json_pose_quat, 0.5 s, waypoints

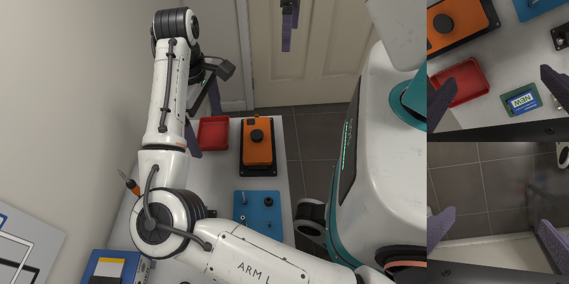R 320 -488 160, 0 0 -100, 0 100 0, 128. L 438 -48 159, 0 0 -100, 0 100 0, 128. Base. Camera 206 286 601, 36 -53 -77, -92 -36 -18
{"right": {"position": [0.320, -0.488, 0.160], "rotation": [0.000, 0.000, -1.000, 0.000], "gripper": 0.128}, "left": {"position": [0.438, -0.048, 0.159], "rotation": [0.001, 0.001, -1.000, 0.000], "gripper": 0.128}, "base": [0.000, 0.000, 0.000]}

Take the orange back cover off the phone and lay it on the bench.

{"right": {"position": [0.314, -0.484, 0.154], "rotation": [0.000, 0.088, -0.996, 0.000], "gripper": 0.088}, "left": {"position": [0.429, -0.057, 0.153], "rotation": [0.000, 0.083, -0.997, 0.000], "gripper": 0.088}, "base": [0.001, 0.000, 0.000]}
